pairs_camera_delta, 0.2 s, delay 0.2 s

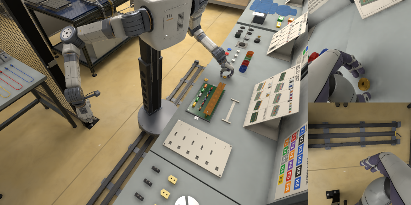R -386 45 1014, -19 -7 98, 22 97 12, 96, tips 15 -12 123, 21 106 124, 4 106 125, -13 107 122, -28 104 102. L 555 -207 1302, 2 63 78, -100 -2 4, 38, tips 15 -20 124, 24 -73 125, 6 -74 125, -10 -40 66, -22 -39 60. Base. Camera 910, -2 -63 -78

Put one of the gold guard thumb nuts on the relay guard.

R: position x=+0 y=+0 z=+0 thumb thumb_x=+0 thumb_y=+0 thumb_z=+0 | L: position x=+0 y=+3 z=+4 rotation rx=-0.1 ry=+0.1 rz=+0.0 grip=+1 thumb thumb_x=+0 thumb_y=+0 thumb_z=+0 index index_x=+0 index_y=+0 index_z=+0 middle middle_x=+0 middle_y=+0 middle_z=+0 ring ring_x=+0 ring_y=+0 ring_z=+1 little little_x=+0 little_y=+0 little_z=+0
